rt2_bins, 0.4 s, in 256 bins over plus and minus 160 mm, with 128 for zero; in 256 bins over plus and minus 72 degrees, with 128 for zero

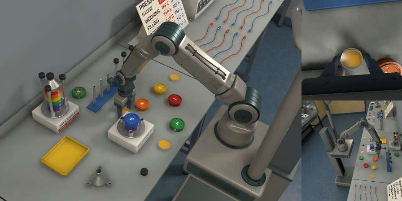R 567 38 15, 0 0 -100, 0 -100 0, 66. Base. Camera -51 996 1249, 32 -63 -71, -85 -52 8

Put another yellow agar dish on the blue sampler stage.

0 128 128 128 128 127 128 146 128 128 128
